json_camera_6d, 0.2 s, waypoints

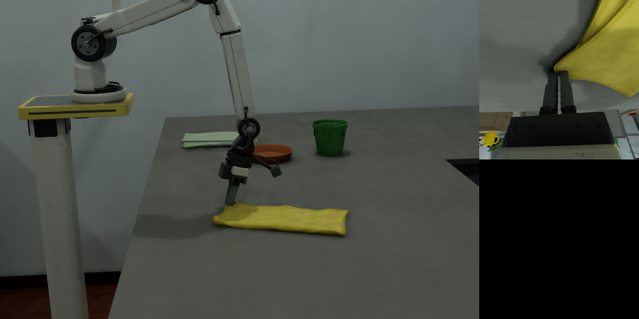R -24 101 1712, -23 95 19, 25 25 -94, 4. Camera 571, -3 -96 -27
{"arm": {"position": [-0.024, 0.101, 1.712], "rotation": [0.940, 0.173, 0.295, 0.248, 0.248, -0.937], "gripper": 0.004}}

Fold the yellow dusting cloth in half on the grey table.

{"arm": {"position": [-0.024, 0.104, 1.709], "rotation": [0.939, 0.166, 0.300, 0.254, 0.254, -0.933], "gripper": 0.000}}
